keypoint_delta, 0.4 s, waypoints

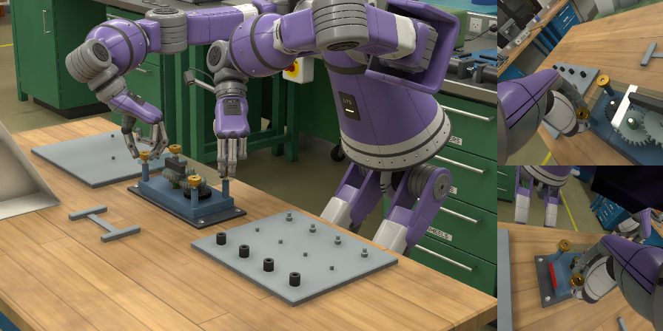R -210 568 1623, -1 100 0, 100 1 -5, 18, tips 14 29 124, 25 62 125, 6 61 124, -10 40 63. L -39 569 1537, 0 100 0, -11 0 99, 18, tips 15 -30 124, 24 -63 126, 6 -63 125, -10 -41 62. Base. Camera 662, 0 34 94, 100 -1 0

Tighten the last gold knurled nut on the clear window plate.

R499501500526499518477499485t504517495i497488497m500494498r500500495 L500499500521501479479501521t501481494i498511496m500508497r500499496 B500500500
